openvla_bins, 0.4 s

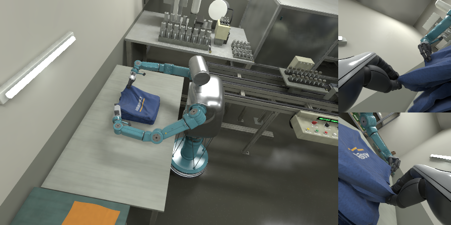R -352 -222 1633, -43 86 27, -1 29 -96, 0, tips 15 36 126, 21 50 126, 7 52 127. L -406 -41 1457, -31 -26 92, 5 96 29, 0, tips 14 -42 125, 21 -53 126, 5 -44 124. Base. Camera 1219, 13 -67 -73

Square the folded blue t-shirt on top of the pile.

126 134 133 118 118 132 0 128 128 128 128 128 128 128 128 128 126 134 132 127 128 128 0 128 128 128 128 128 128 128 128 128 128 128 128
